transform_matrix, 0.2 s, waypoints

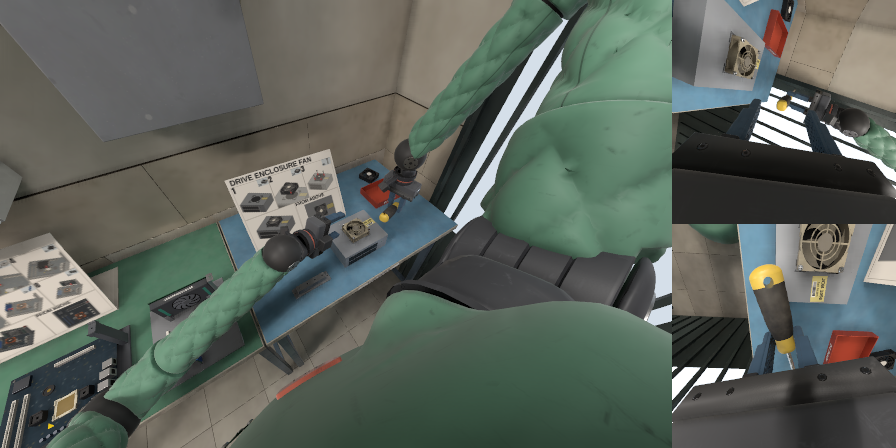R 427 -559 207, 0 0 -100, 98 18 0, 27. L 453 -319 257, 17 -92 -36, 8 -35 93, 63. Base. Head -38 50. Camera 121 -54 776, 50 -39 -77, -62 -79 0
right matrix: -0.175 0.985 0.001 0.427 0.985 0.175 -0.002 -0.559 -0.002 0.001 -1.000 0.207; gripper: 0.027
left matrix: 0.982 0.078 0.170 0.453 0.187 -0.350 -0.918 -0.319 -0.012 0.933 -0.358 0.257; gripper: 0.063
base: 0.000 0.000 0.000
head: -0.664 0.872

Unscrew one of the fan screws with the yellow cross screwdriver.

right matrix: -0.175 0.985 0.001 0.431 0.985 0.175 -0.001 -0.541 -0.001 0.001 -1.000 0.219; gripper: 0.000
left matrix: 0.983 0.059 0.176 0.441 0.186 -0.241 -0.953 -0.334 -0.014 0.969 -0.248 0.254
